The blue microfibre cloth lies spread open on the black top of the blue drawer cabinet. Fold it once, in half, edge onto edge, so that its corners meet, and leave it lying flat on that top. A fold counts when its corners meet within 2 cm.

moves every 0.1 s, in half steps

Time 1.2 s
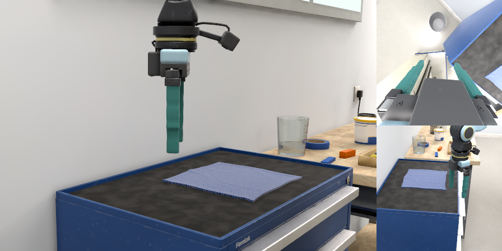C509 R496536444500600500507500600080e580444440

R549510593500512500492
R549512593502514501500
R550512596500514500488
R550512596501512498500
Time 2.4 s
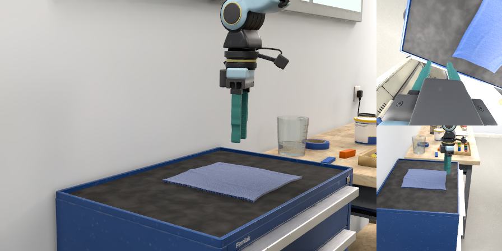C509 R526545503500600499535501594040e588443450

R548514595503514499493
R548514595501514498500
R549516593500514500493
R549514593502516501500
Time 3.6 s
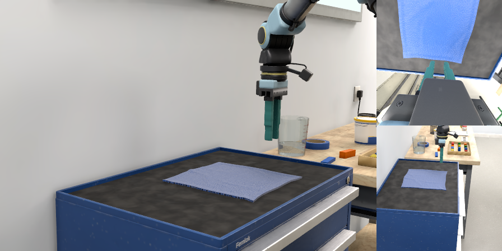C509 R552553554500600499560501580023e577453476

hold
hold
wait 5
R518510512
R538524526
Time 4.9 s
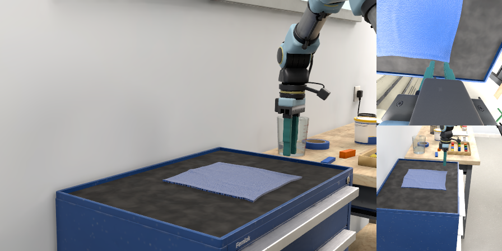C509 R566565564500600500560500580023e577457486

R542560528e495528543
R525550516
R510528506
R503508502
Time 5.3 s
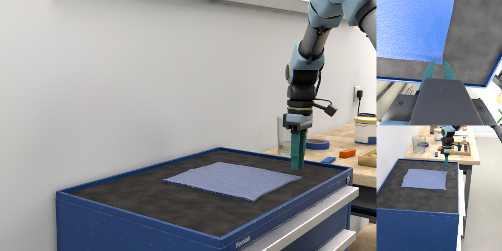C509 R573576568500600500561500579023e577462493

R498498499500500500500
hold
R501500498
R499506497
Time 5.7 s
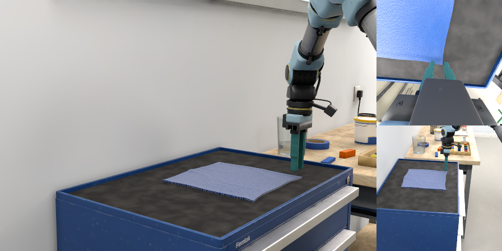C509 R572576568500600500561500579023e577462493

R500514496
R499518497
R499518497
R499518497
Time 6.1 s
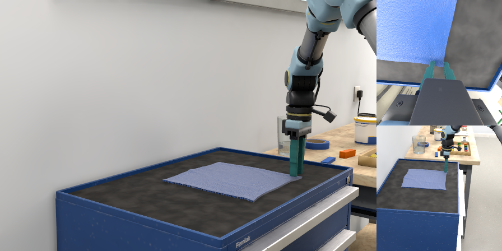C509 R572580567500600500561500579023e576463495

R501514498
R502508501
R501502498500500500490
R497502496500500500490
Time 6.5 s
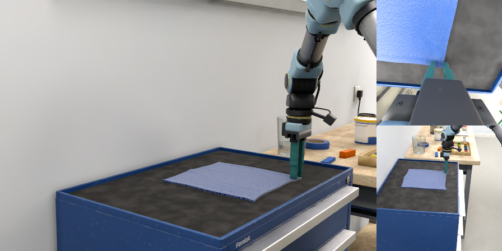C509 R572581567500600500561501579016e576464495

R495502493
R495502493500500500497
R495502493500500500493
R497500494
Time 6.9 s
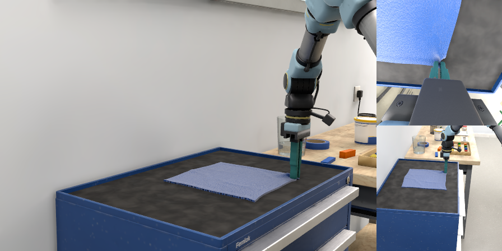C509 R571581566499600500561500579005e576463494

R498500495
R500500496
R500498496
R501498498500500500495
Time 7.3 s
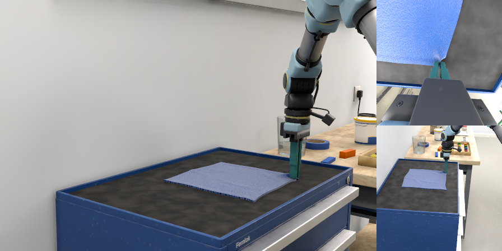C509 R570581566499600500561500579005e575463494

hold
hold
hold
R497476496
R493450496
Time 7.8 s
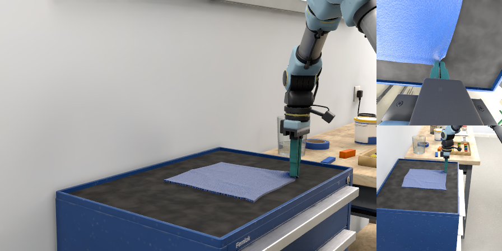C509 R570578565499600500561500579003e576462493

R482430492
R468422484501500498500
R455420475507500492500
R446428465514500487500
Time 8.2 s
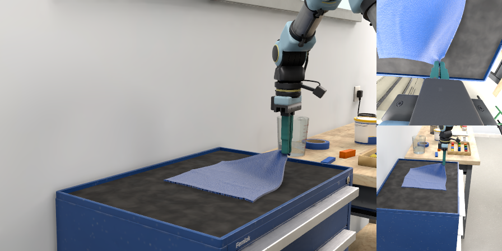C509 R564564562502600502561497579003e576456483

R439442453519500486500
R438454443519500486500
R441470433520500484500
R447486427520502484500
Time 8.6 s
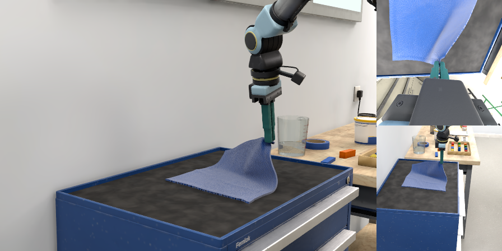C509 R549553548514597519559476577003e574450466

R453504419520500484500
R464520416520500484500
R474536419520500484500
R482548426520502484500
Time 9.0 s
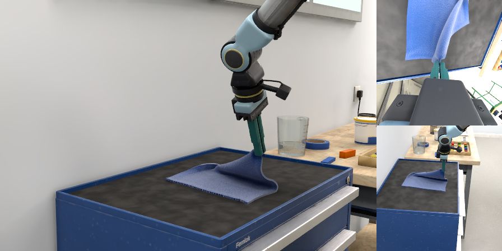C509 R542558533524592532556460573003e572448454

R488558439520502484500
R496562454518500485500
R499556472513500489500
R501546487511500492500
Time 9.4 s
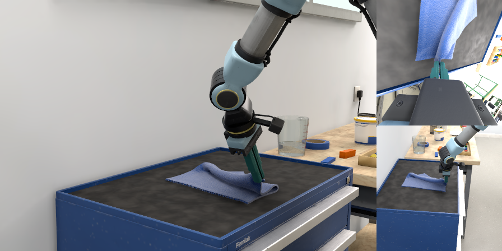C509 R541572523534583544551444566003e560453447

R501526494
R499508497
hold
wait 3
R502500501
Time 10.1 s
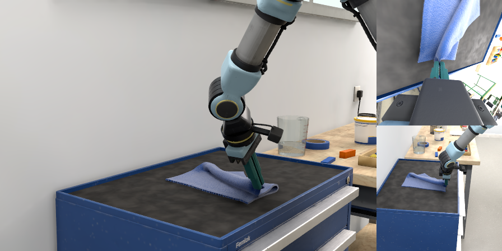C509 R540574522535582545550443565003e556455446

R501500503
hold
R502498501
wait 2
R489506487500512500500
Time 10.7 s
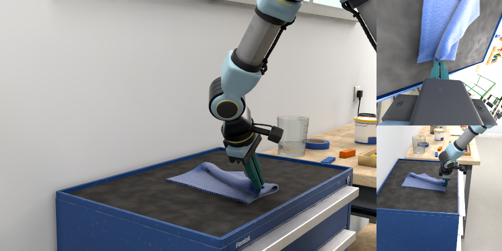C509 R541574522535582545550443565003e556455446

R480514475500524500500
R482518479501518498500
R491516491500506500510
R497510496500502500507
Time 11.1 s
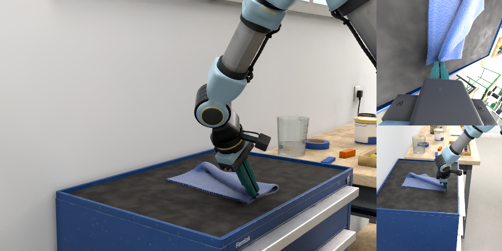C509 R537577519540582541557443559006e550458446

R499502497500500500518
R496494495
R493486492499500502515
R485476485493500508500
